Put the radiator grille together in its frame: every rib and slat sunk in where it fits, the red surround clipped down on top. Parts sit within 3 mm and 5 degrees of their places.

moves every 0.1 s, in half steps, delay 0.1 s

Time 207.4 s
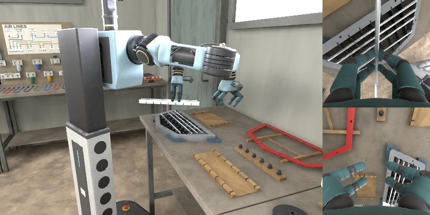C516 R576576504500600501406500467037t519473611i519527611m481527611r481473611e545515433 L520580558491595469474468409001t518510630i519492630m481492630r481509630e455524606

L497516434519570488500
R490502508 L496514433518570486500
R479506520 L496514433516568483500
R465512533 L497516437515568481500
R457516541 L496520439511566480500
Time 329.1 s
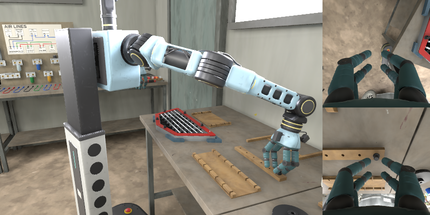C516 R596603420475597492531500405022t518481631i519520632m481519631r481481631e539520419 L465573623500600500561500421020t519518631i519482631m481482631r481518631e389511619

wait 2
R498498500
hold
Rt500505500i500493500m500496501r500505500
hold
Rt500505500i500493499m500496500r500505500
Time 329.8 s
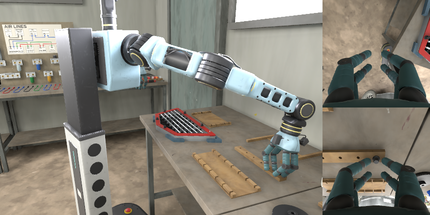C516 R596605420475597492531500405020t518482631i519518632m481518631r481482631e539522420 L465573623500600500561500421020t519518631i519482631m481482631r481518631e389511619

Rt500505500i500493499m500494500r500506500
Rt500505500i500494500m500494500r500505500
Rt501500500i500499500m500495500r500505500
Rt500500499m500494500r500506500
Rm500494500r500506500
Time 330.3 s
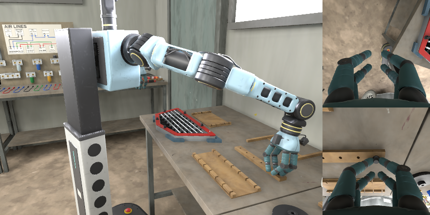C516 R596605420475597492531500405009t518487632i519513632m481510631r481490631e539522420 L465573623500600500561500421020t519518631i519482631m481482631r481518631e389511619

Rt500504499i500494498m500497499r500503499
Rt500509497i500486495m500491495r500509495
Rt500513495i500480491m500485491r500515491
Rt500514494i500478489m500483490r500517490
R498496501
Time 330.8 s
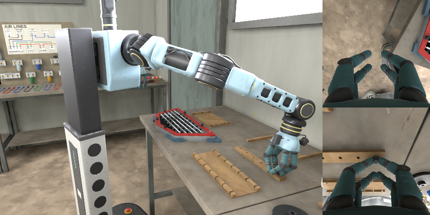C516 R596605420475597492531500405007t518488631i519511632m481506630r481495630e539522420 L466573623500600500561500421020t519518631i519482631m481482631r481518631e389511619

R498478501i500478489
R498458501t500511495i500481491m500486493r500513493
R493436504t500507497i500487494m500492496r500508496
R485430513t500506498i500489495m500494497r500506497
R463444541t500507497i500487494m500492496r500508496
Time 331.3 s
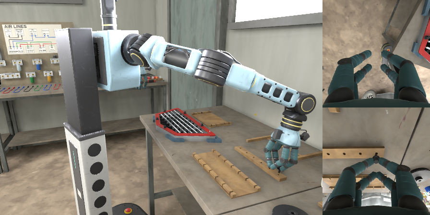C516 R596599420476597492531500405007t518489631i519511632m481506630r481494630e538518418 L466573623500600500561500421020t519518631i519482631m481482631r481518631e389511619

R440470568t500509497i500485494m500490495r500510495
R424488587t500510496i500483492m500488494r500512494
R416496591t500511495i500481491m500486493r500514493
R415498595t500513495i500479490m500484492r500516492
R415500595t500513494i500478489m500484491r500516491
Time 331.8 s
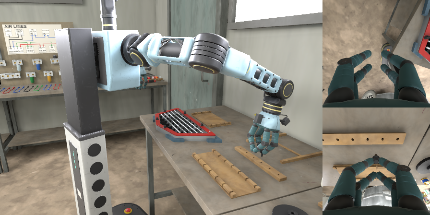C516 R583592435476597491531499405006t518489631i519511631m481506630r481495630e532507411 L465573623500600500561500421020t519518631i519482631m481482631r481518631e389511619

R415500595
R417500595
R417498595
R417498595
R417500595
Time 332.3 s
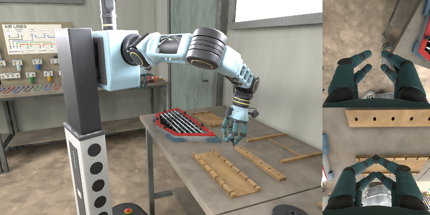C516 R565592456476597491531499405006t518489630i519511631m481506630r481495630e531505410 L465573623500600500561500421020t519518631i519482631m481482631r481518631e389511619

R418500593
R418500593t500510496i500481491m500486493r500513493
R418500593t500509496i499483492m500488494r500512494
R418500593t500510496i499481491m500486493r500513493e531552540
R418498591t500507498i499487494m500492496r500508496
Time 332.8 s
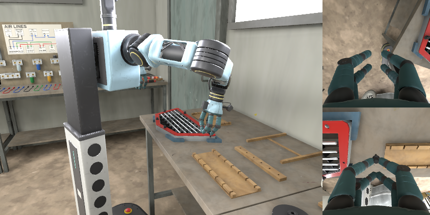C516 R546592478476597491531499405006t518489631i519511631m481506630r481495630e535514414 L465573623500600500561500421020t519518631i519482631m481482631r481518631e389511619

R424500587t500506498i499489495m500494497r500506497
R432504576
R452514552i499489496
R472522530i499489496
R487520511i499489496
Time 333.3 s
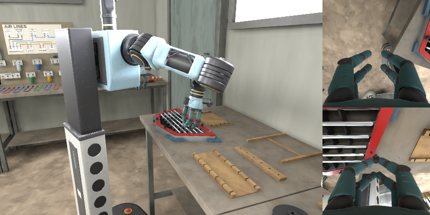C516 R530593496476597491531499405007t518488631i519511631m481506630r481494630e542526426 L465573623500600500561500421020t519518631i519482631m481482631r481518631e389511619

hold
hold
hold
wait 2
R500500498
R501500496
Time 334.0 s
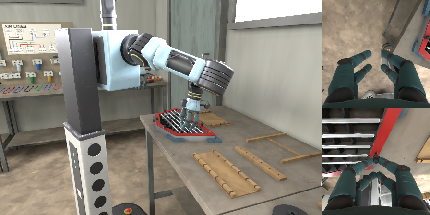C516 R529596498475597492531500405007t518488631i519511632m481506630r481494630e542528427 L465573623500600500561500421020t519518631i519482631m481482631r481518631e389511619

hold
R499500498
hold
Ri499488495
hold
R500502500498500500500
R501506502496500499500
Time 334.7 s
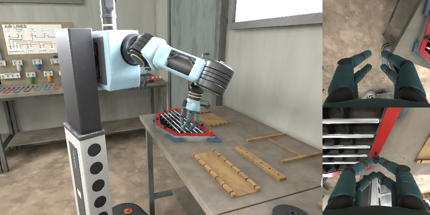C516 R529596498475597492531500405007t518488631i519511632m481506630r481494630e542528427 L465573623500600500561500421020t519518631i519482631m481482631r481518631e389511619

R501508502494500499500
R498510500
R496510499
R495510497i499488495
R495508497i499488495
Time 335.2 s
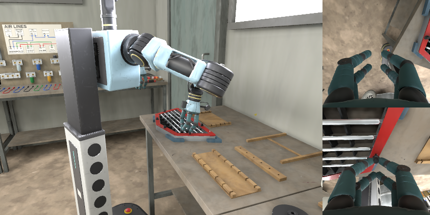C516 R529598498476596489531497405007t518488631i519511632m481506630r481494630e542530429 L465573623500600500561500421020t519518631i519482631m481482631r481518631e389511619

Ri499488495
Ri499488495
Ri499488495
Ri499488495
Ri499488495
R500504500i499488495
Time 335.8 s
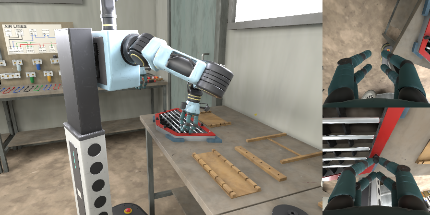C516 R528599498476596489531497405007t518488631i519511632m481506630r481494630e542530429 L465573623500600500561500421020t519518631i519482631m481482631r481518631e389511619

R500512500i498488495
R500514498i498488495
Ri498488495
Ri498488495
R498500500i498488495
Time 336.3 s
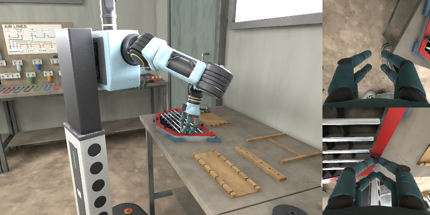C516 R529601498476596489531497405007t518488631i519511632m481506630r481494630e542531429 L465573623500600500561500421020t519518631i519482631m481482631r481518631e389511619

R498500500i498488495
Ri498488495
Rt500503499i499494498m500497499r500503499
Rt500499500i500499500m500501500r500501500
Rt500498500i500502500m500502500r500498500
Rt500496500i500504500m500504500r500496500
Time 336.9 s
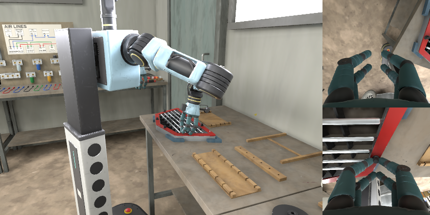C516 R528601498476596489531497405009t518487631i519512632m481508631r481494631e542531429 L465573623500600500561500421020t519518631i519482631m481482631r481518631e389511619

Rt500492500i500508499m500509500r500489500
Rt500494500m500509500
Rt500498500i500504500m500508501r500492501
Ri500501500
R499492498
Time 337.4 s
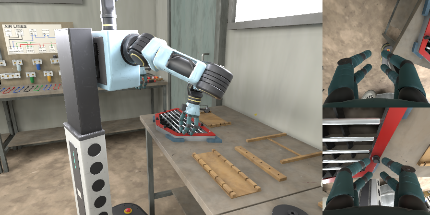C516 R528601498476596489531497405023t518480631i519520631m481517631r481483631e542531429 L465573623500600500561500421020t519518631i519482631m481482631r481518631e389511619

R501478496m500501500
R505472489r500499500
R510480476
R511494472
R509508480
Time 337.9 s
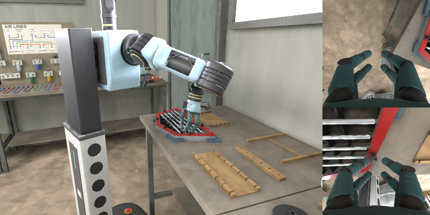C516 R530597495476597489531497405023t518481631i519520632m481519631r481481631e542528427 L465573623500600500561500421020t519518631i519482631m481482631r481518631e389511619

R502512490
hold
R498502500
R496494507498500500500
R492494515
